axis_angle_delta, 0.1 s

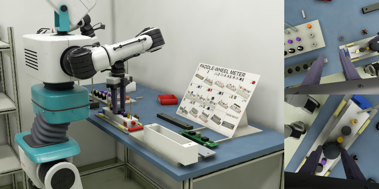R 353 43 68, 0 0 -100, 92 40 0, 54. L 373 263 249, 33 -6 -94, -18 -98 0, 44. Base. Camera -457 -1385 550, 54 81 -24, 83 -55 -1

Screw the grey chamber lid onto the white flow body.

right position: 0.0 0.0 0.0; rotation: 0.00 0.00 1.00 25.5; gripper: 4.1
left position: 0.0 0.0 0.0
